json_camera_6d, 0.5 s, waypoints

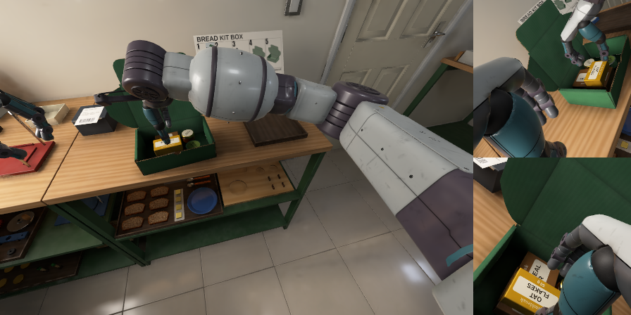R -231 -85 581, 0 68 73, -36 -68 64, 59, tips 21 18 153, 30 98 154, 5 98 154. L -460 -34 401, 8 56 82, -44 76 -48, 36, tips 21 -30 153, 30 -87 154, 6 -86 154. Base. Camera 1326, 0 -68 -73
{"right": {"position": [-0.231, -0.085, 0.581], "rotation": [-0.934, 0.264, -0.242, -0.358, -0.681, 0.639], "gripper": 0.059, "thumb": [0.021, 0.018, 0.153], "index": [0.030, 0.098, 0.154], "middle": [0.005, 0.098, 0.154]}, "left": {"position": [-0.460, -0.034, 0.401], "rotation": [0.897, 0.321, -0.305, -0.435, 0.764, -0.477], "gripper": 0.036, "thumb": [0.021, -0.030, 0.153], "index": [0.030, -0.087, 0.154], "middle": [0.006, -0.086, 0.154]}, "base": [0.000, 0.000, 0.000]}

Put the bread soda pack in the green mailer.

{"right": {"position": [-0.052, -0.154, 0.626], "rotation": [-0.697, 0.518, -0.495, -0.717, -0.511, 0.475], "gripper": 0.061, "thumb": [0.021, 0.017, 0.153], "index": [0.030, 0.099, 0.154], "middle": [0.005, 0.099, 0.154]}, "left": {"position": [-0.460, -0.034, 0.401], "rotation": [0.897, 0.321, -0.305, -0.435, 0.764, -0.477], "gripper": 0.037, "thumb": [0.021, -0.030, 0.153], "index": [0.030, -0.087, 0.154], "middle": [0.006, -0.086, 0.154]}, "base": [0.000, 0.000, 0.000]}
